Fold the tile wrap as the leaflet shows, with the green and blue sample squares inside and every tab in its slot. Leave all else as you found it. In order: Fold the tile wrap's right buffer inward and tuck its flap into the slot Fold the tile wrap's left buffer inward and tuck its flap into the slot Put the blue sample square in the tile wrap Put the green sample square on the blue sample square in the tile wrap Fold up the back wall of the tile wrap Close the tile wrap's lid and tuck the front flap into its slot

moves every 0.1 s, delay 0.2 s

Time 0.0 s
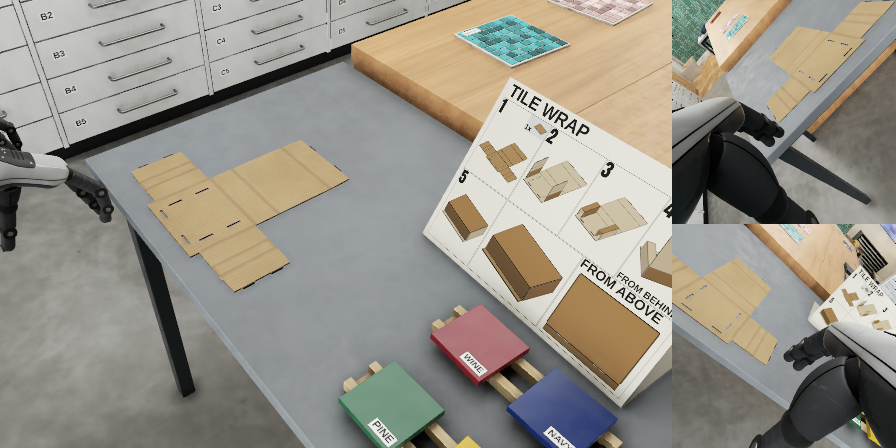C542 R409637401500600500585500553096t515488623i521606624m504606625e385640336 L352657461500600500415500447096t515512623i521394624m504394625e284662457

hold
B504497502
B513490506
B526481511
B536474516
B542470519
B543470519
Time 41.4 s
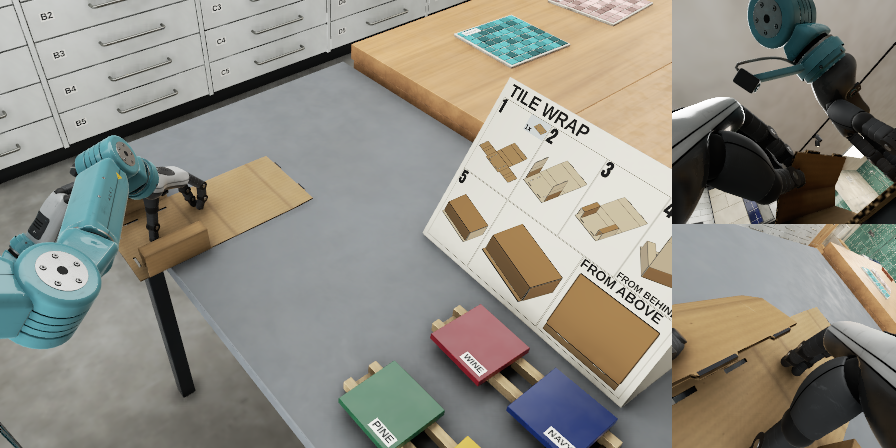C542 R427690463501600502557497582090t513492624i521598627m504597624e418635369 L399678463564517575479598495000t518459624i520446625m504452623e310660461

L504512496537500528500e496492517
L503511498536500528500t500467482i499525487e494491519
L502510499536500529500e492489521
L501508501537500529500e491488522
L500507503537500528500e491487523
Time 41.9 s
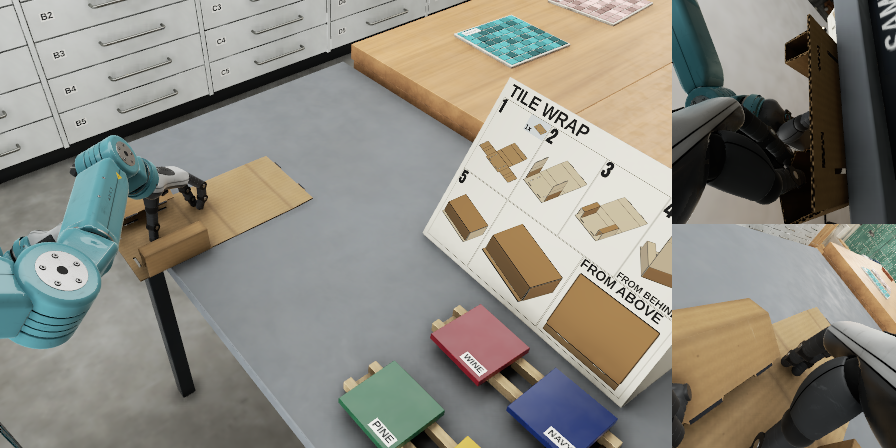C542 R427690463501600502557497582090t513492624i521598627m504597624e418635369 L401683460560494580437558552000t518459624i520445625m505452624e310657469

L499506503535500526500t498467482m500503498e492487521
L500503502522500517500
hold
L501500501501500501500
hold
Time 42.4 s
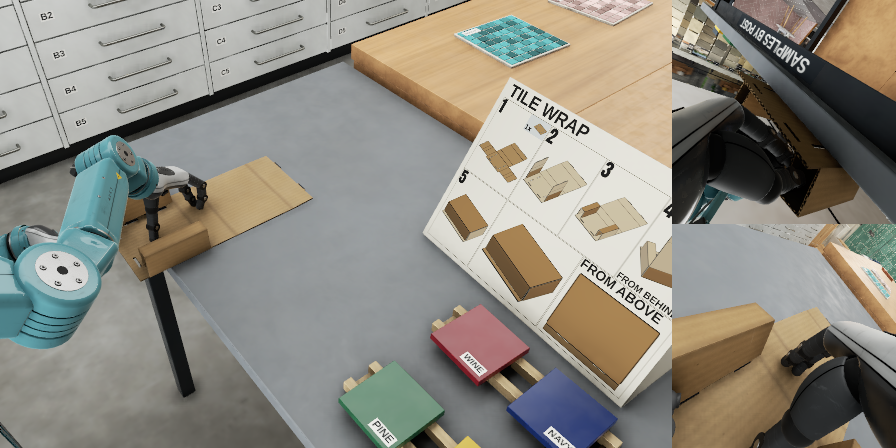C542 R427690463501600502557497582090t513492624i521598626m504597624e418635369 L401685460566477572426496567000t518459624i520445625m505451624e306651479

L501501501
hold
L501501500503500503500
L502500500508500507500t497468482i498525486
L502500500512500509500
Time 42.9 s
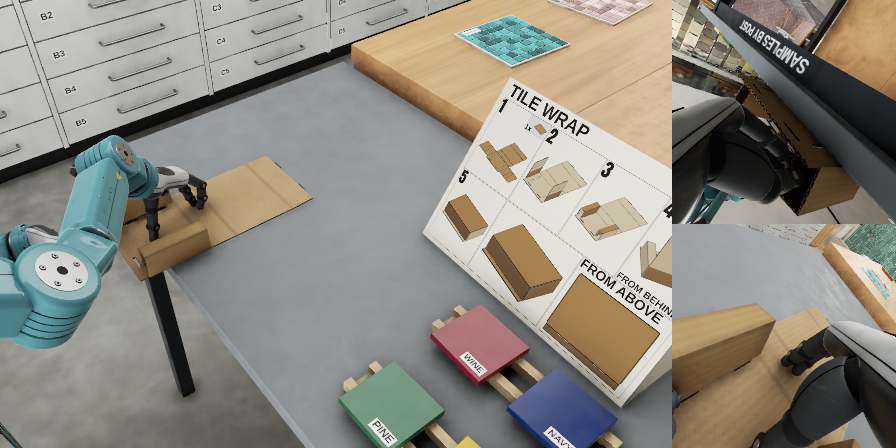C542 R427690463501600502557497582090t513492624i521599626m504597624e418635369 L401685461566477571426495567000t518459624i520445625m505451624e306650479

L502500499514500510500
L502501499512500509500
hold
L501502501502499502500t496467482i497523488
hold
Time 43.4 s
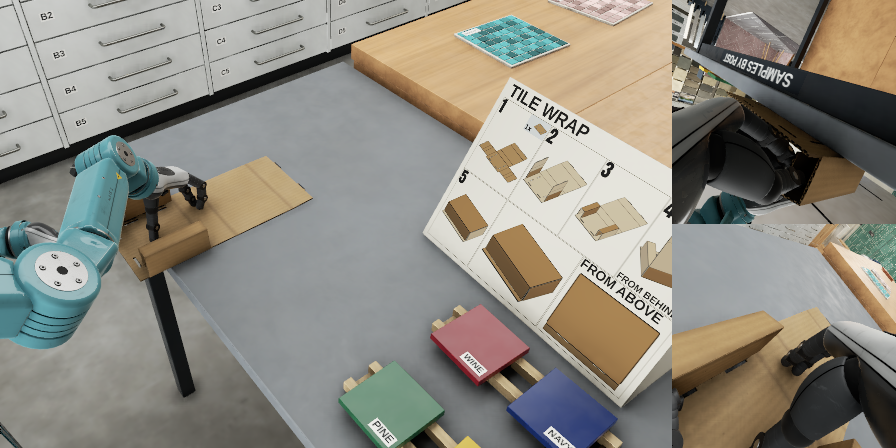C542 R427690463501600502557497582091t513492624i521599626m504597624e418635369 L402685460570473566429472564000t518459624i522446625m505451624e305649481

hold
L500501502494499504500i497524487m500503499
L500500502487499507500
L500498502484499508500
L499498502485499508500m500505498
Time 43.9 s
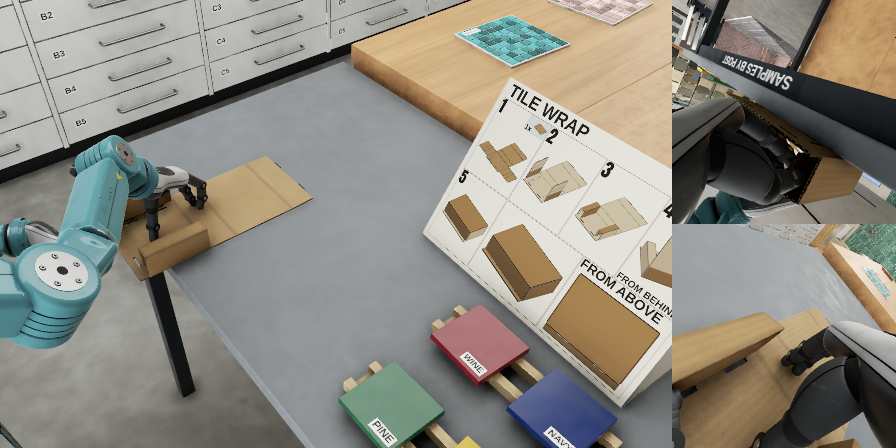C542 R427690463501600502557497582091t513492624i521599626m504597624e418635369 L401685460571480568429472565000t517459624i522446625m504450624e304648482

L500499501490499506500
hold
hold
hold
L501502500496499498500
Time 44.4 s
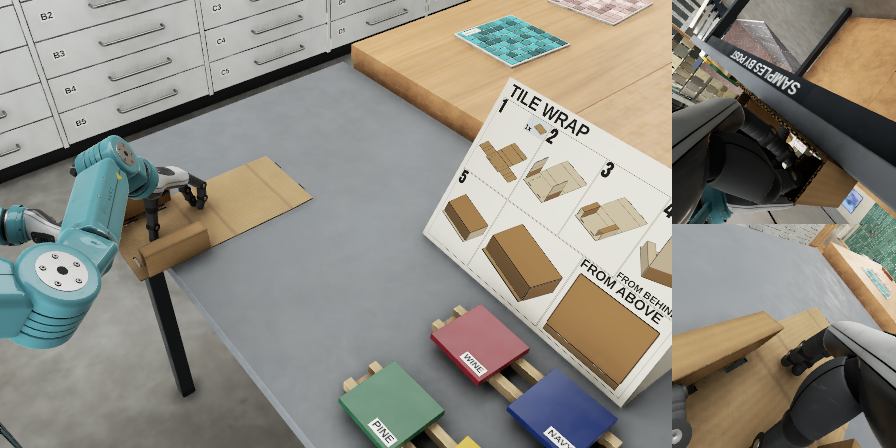C542 R427690463501600502557497582091t513492624i521599626m504597624e418635369 L401685460571498570431477569000t516459624i522446625m504448625e302646485

L501503499494500496500
L501503499495500498500
hold
Lt497468482m501507497
hold
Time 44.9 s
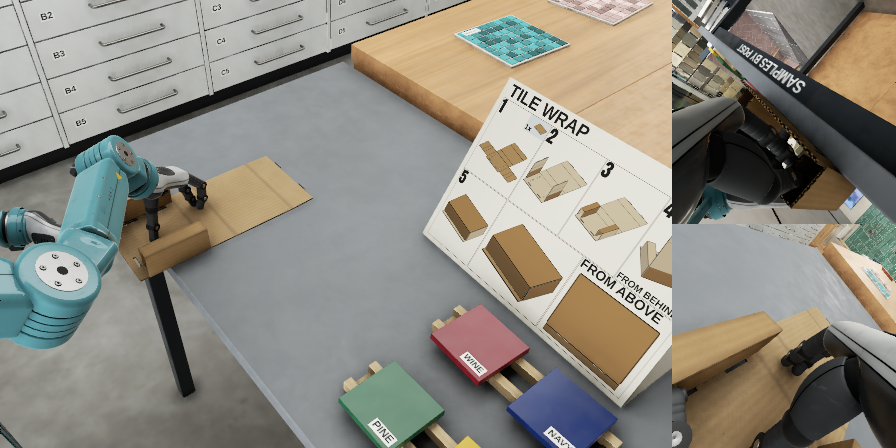C542 R427690463501600502557497582091t513492624i521599626m504597624e418635369 L402685460571500571430484570000t516459624i522446625m504448625e302647484

hold
L501501499
L501502499e504499500
L501504499
L501505499
L500505500
L500505500
